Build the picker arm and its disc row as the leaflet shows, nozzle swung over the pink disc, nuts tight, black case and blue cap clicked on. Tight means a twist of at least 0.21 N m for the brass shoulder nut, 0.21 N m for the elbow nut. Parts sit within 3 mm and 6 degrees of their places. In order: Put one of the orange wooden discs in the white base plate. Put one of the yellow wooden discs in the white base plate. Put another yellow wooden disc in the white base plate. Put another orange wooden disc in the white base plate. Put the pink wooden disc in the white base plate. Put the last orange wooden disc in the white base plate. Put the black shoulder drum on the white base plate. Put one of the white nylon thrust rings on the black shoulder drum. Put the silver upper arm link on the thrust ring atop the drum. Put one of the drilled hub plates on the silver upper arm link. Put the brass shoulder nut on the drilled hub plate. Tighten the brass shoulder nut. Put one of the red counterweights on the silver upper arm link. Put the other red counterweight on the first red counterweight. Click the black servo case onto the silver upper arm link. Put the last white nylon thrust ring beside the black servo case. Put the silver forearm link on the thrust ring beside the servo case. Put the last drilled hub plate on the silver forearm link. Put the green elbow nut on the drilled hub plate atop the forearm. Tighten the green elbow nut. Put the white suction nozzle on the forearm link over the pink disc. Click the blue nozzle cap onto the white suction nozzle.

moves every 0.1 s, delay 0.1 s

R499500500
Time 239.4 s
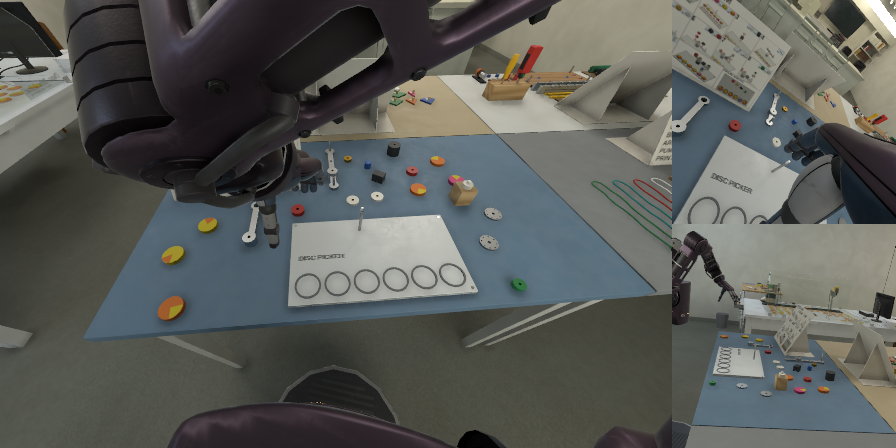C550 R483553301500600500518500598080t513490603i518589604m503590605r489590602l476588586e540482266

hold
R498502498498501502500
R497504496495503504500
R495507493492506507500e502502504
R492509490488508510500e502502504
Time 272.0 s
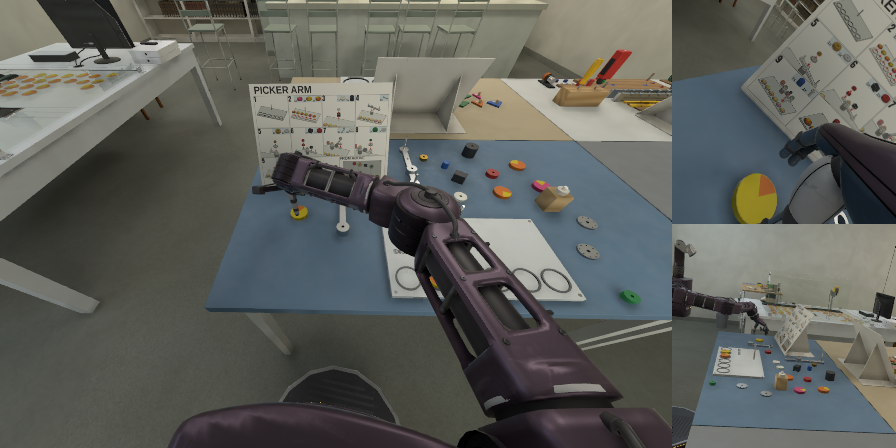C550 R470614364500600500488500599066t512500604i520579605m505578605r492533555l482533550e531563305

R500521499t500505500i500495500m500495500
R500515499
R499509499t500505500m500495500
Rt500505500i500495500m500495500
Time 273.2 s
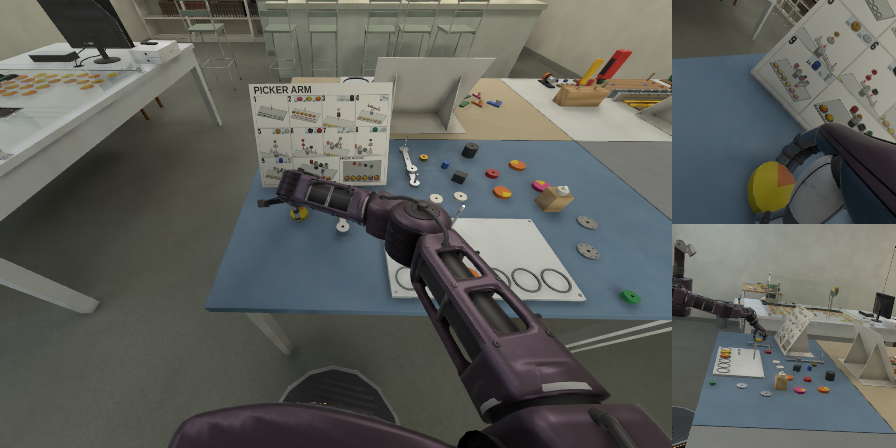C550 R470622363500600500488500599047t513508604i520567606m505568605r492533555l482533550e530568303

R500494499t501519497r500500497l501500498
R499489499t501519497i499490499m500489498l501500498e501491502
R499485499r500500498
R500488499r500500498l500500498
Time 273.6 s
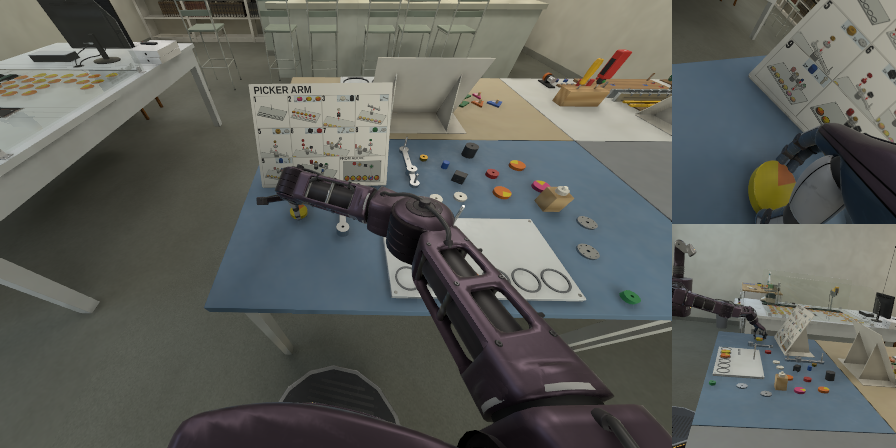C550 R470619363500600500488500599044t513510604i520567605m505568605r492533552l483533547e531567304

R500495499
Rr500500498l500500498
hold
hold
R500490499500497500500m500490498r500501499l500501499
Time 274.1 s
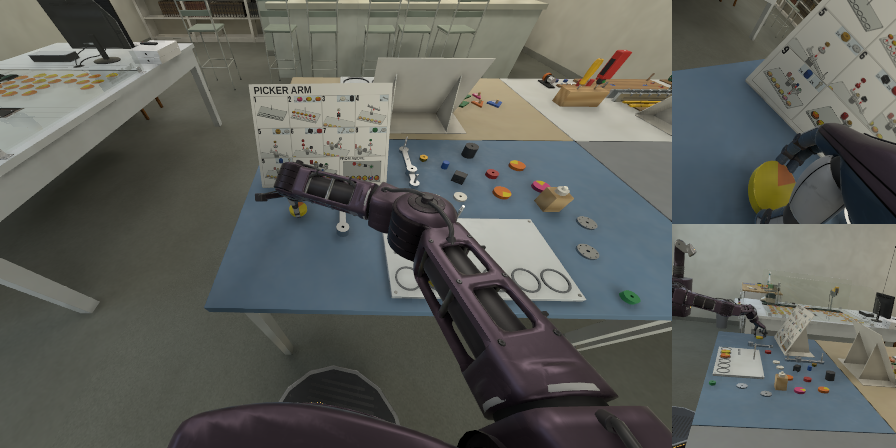C550 R470617363500600500488500599044t513510604i520567605m505567605r492533550l482533545e531565304

R500479498500492500500
R501468494501484500500
R502464488500478500500r499501499l500501499
R503461481500473500500
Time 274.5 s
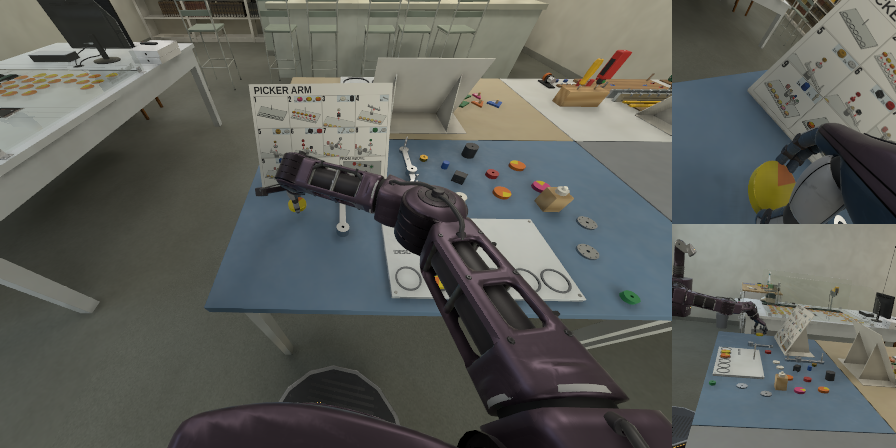C550 R470610362500600500477500597044t513510604i520567605m505567605r492534549l482534544e535562305

R504463474500471500500e533479501
R505470466500470500500
R507478460499470500500r500501499
R507486456499470500500
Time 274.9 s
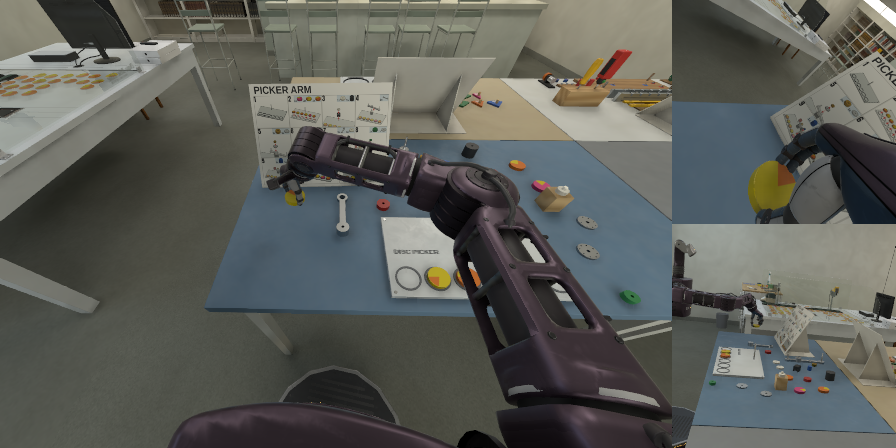C550 R472596353500600501441499581044t513510604i520567605m505567605r491535548l482535543e548554306

R507491455499470500500
R507496454499470500500
R507499453499470499500
R507501453499469499500
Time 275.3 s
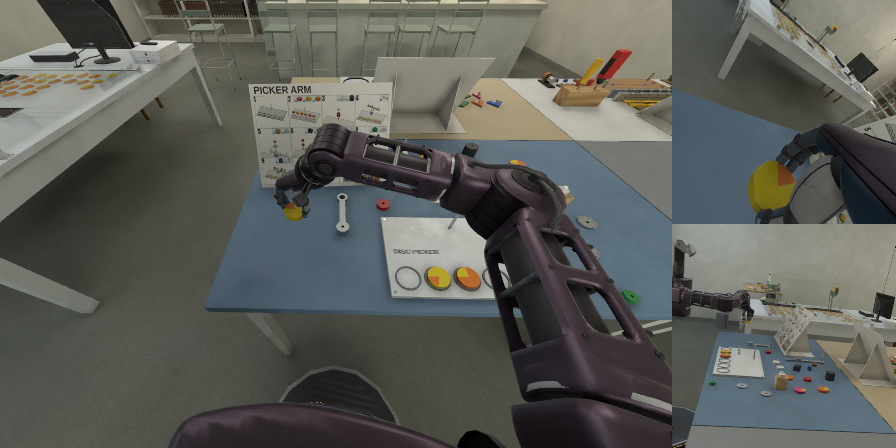C550 R475591335500600501413499550044t513510604i520567605m505567605r491535547l482535543e560554304

R507502453499469500500
R507504453499469500500
R507505455499470500500e509505496
R506508460499471500500e505508497
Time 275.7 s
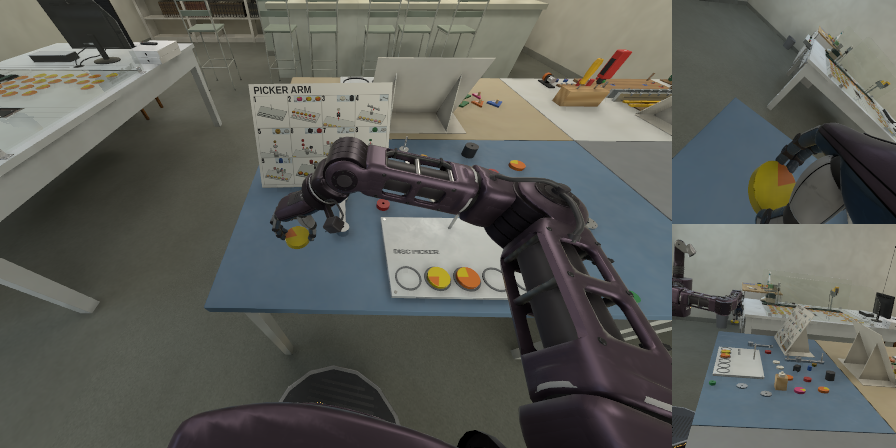C550 R479592319500600501401500515044t513510604i520567605m505567605r491535547l482535543e566557302

R505510468499474500500e502510498
R503512477499481499500
R501513485500488499500
R499509492500494500500
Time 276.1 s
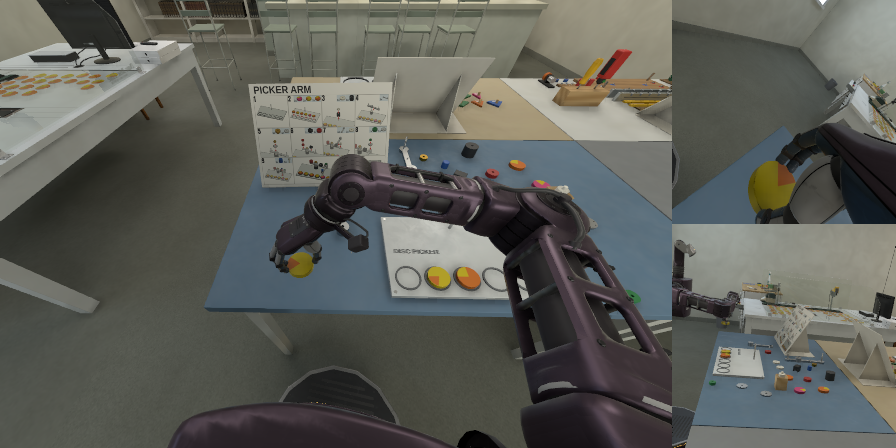C550 R481595305499600500403500477044t513510604i520567605m505567605r491535547l482535543e568560301

R499504497499497500500
hold
hold
hold
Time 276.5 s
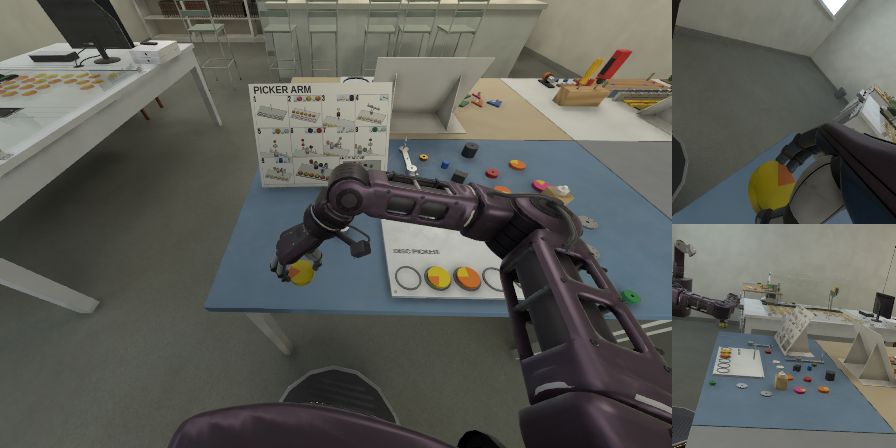C550 R482598302500600500405500469044t513510604i520567605m505567605r491535547l482535543e568562301

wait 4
B500498501
B501494503
R499500500 B501487506
B502480509
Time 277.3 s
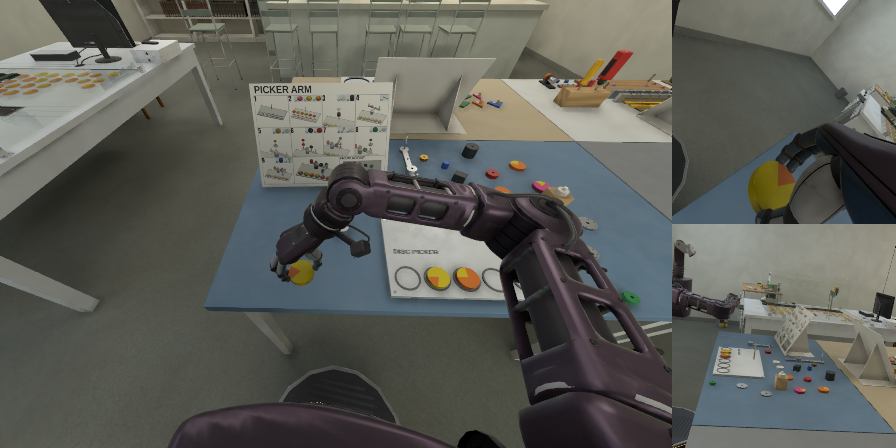C550 R482598302500600500405500469044t513510604i520567605m505567605r491535547l482535543e568562300

B503474512
B504467515
B505461518
B505455521
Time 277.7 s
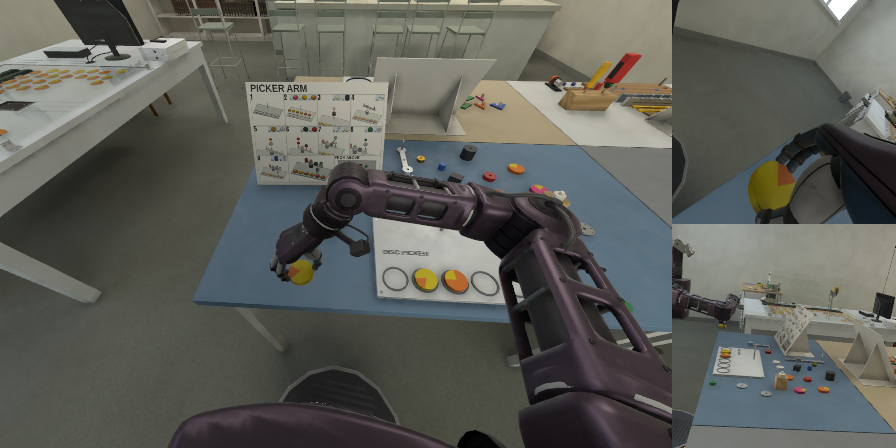C550 R482598302500600500405500469044t513510604i520567605m505567605r491535547l482535543e566562300

B506450523
B507446525
B508442528
B508437530
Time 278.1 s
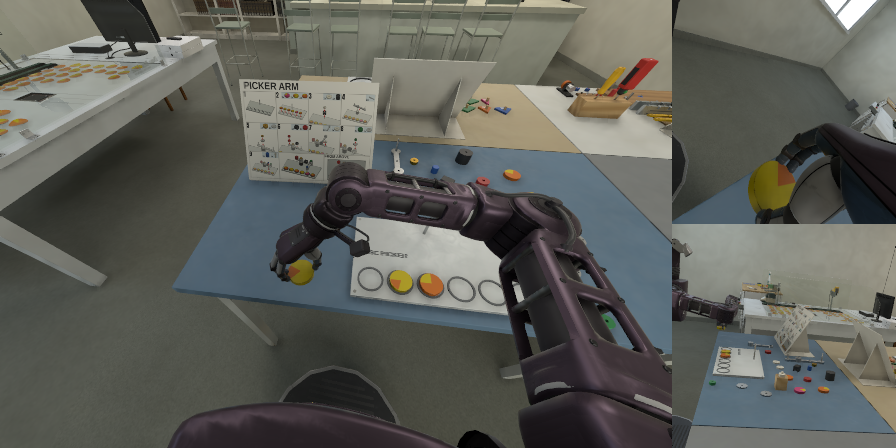C550 R482598302500600500405500469044t513510604i520567605m505567605r491535547l482535543e565562300

B509434531
B509433531
B509432532
B509430533
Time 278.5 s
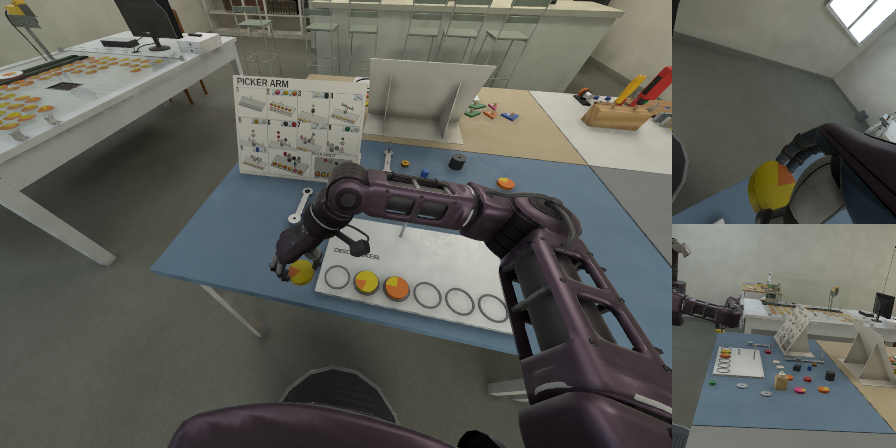C550 R482598302500600500405500469044t513510604i520567605m505567605r491535547l482535543e565562300

R499500499 B509429533
B509430533
B509431532
B509432532
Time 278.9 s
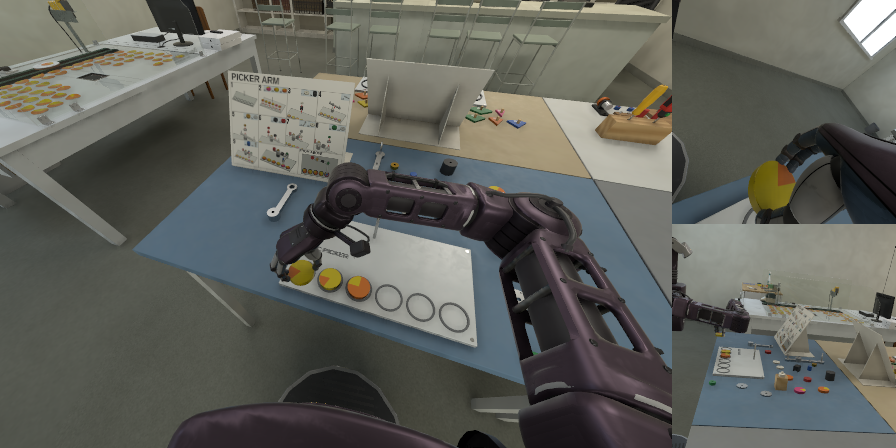C550 R482598302500600500405500469044t513510604i520567605m505567605r491535547l482535543e565562300

B508436530
B508437529
B508441527
B507446525
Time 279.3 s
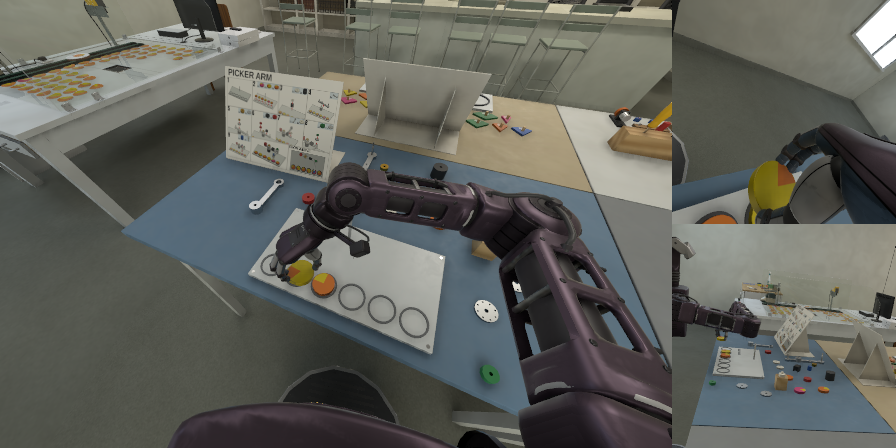C550 R482598302500600500405500469044t513510604i520567605m505567605r491535547l482535543e565562300

B506451523
B505456521
B505461518
B504467515
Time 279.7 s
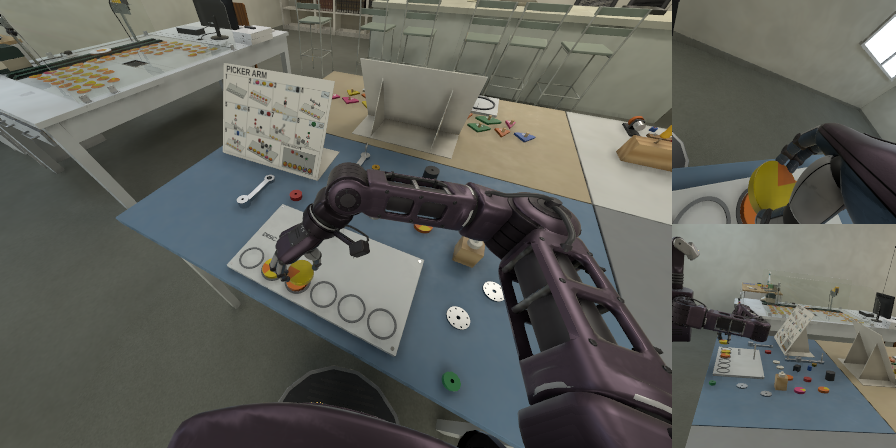C550 R481598302500600500405500469044t513510604i520567605m505567605r491535547l482535543e565562300

B503474512
B502481509
B501488506
B501494503
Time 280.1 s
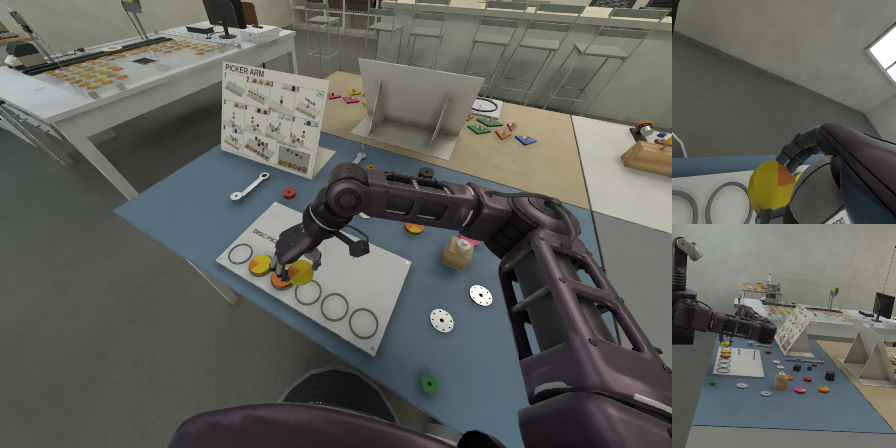C550 R481598302500600500405500469044t513510604i520567605m505567605r491535547l482535543e567562301

hold
hold
hold
hold
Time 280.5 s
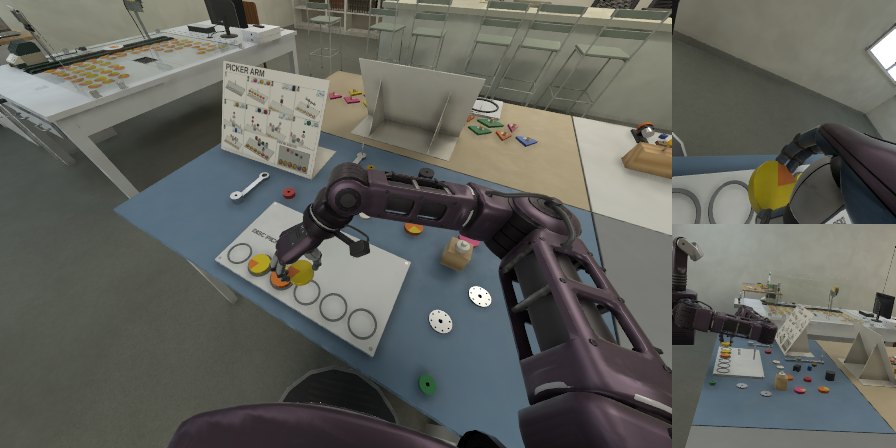C550 R482598302500600500405500469044t513510604i520567605m505567605r491535547l482535543e567562300

R500508498
R501517497
R500527497500501500500
R500531498
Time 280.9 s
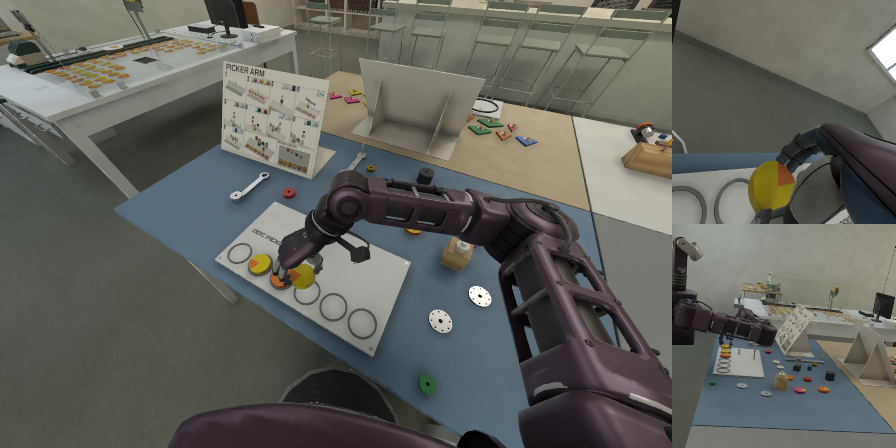C550 R482603301500600500405500469044t513510604i520567605m505567605r491535547l482535543e568564300

R499529499
R499522499
R499512499
hold
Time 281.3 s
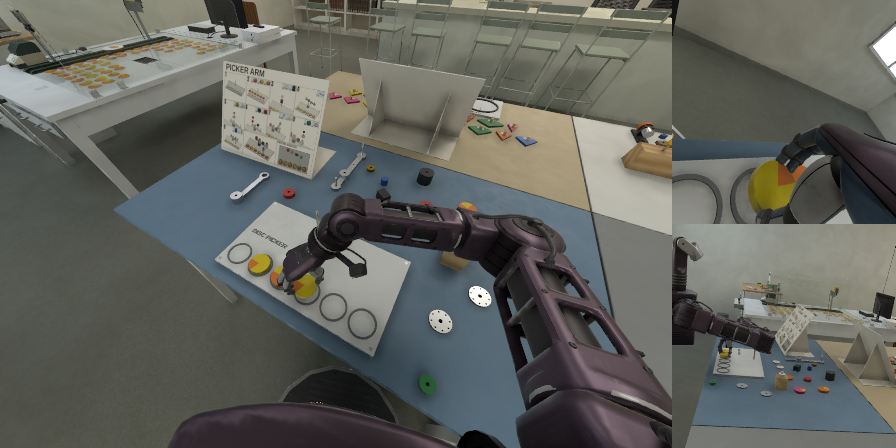C550 R482613301500600499405500470044t513510604i520567605m505567605r491535547l482535543e568571298

hold
hold
R500504500
R500509500
R500510499
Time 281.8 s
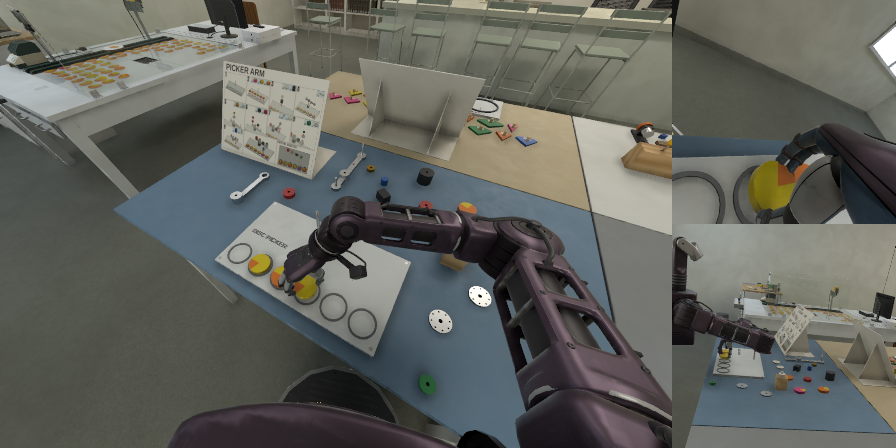C550 R482614301500600500405500470044t513510604i520567605m505567605r491535547l482535543e568572298

R500508499
R500506499
R499504500
R499503500
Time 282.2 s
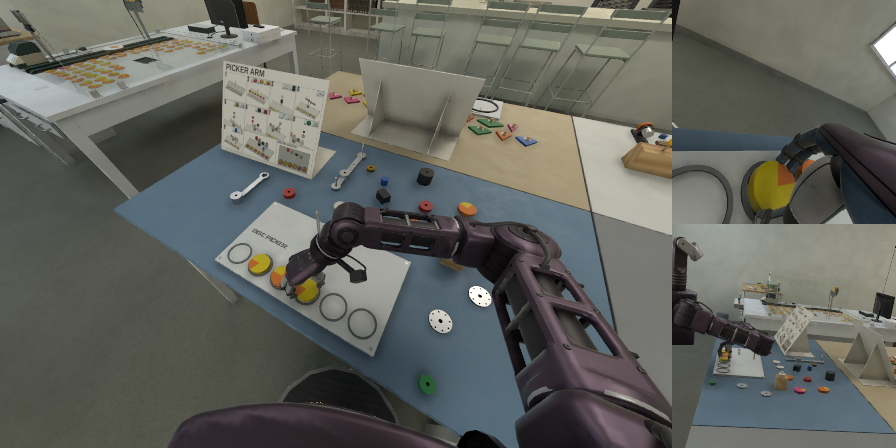C550 R483618301500600500405500470044t513510604i520567605m505567605r491535547l482535543e568574297

R499503499
hold
hold
hold
R499500500500499500500t501510499i499495499m500495499
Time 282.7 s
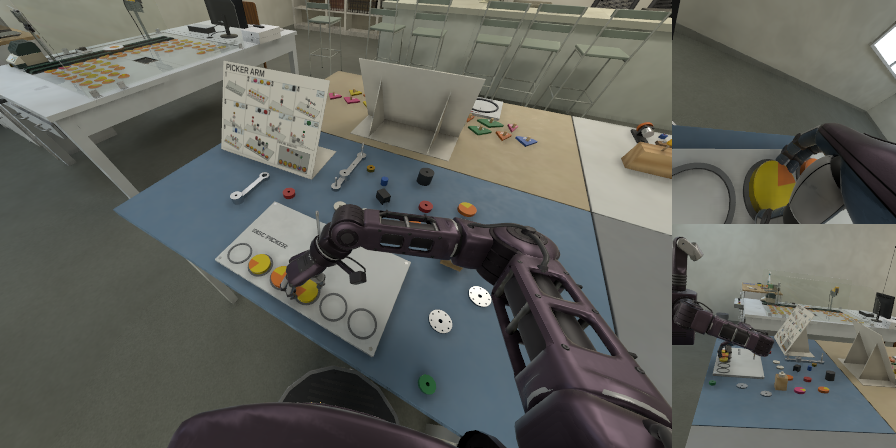C550 R482619301500600500405500470044t513510604i520567605m505567605r491535547l482535543e568575297

Rt499500500i500499500m500499500
Rt500498500i500502500m500502500
Rt500496500i500504500m500504500
Rt500494500i500509500m500508500r500500501l500500501
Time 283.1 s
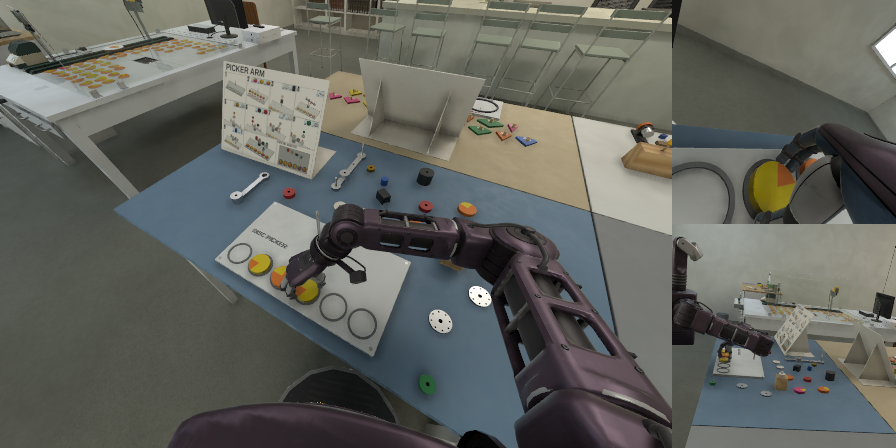C550 R482619301500600500405500469047t512508604i520568605m505568605r491535547l482535543e568575297

Rt500494500i500507500r500498503l501498502
Rt500497500i500504500m500504500r500499505l500498504
R499497499l500499503
R500486500r500500502l500500502
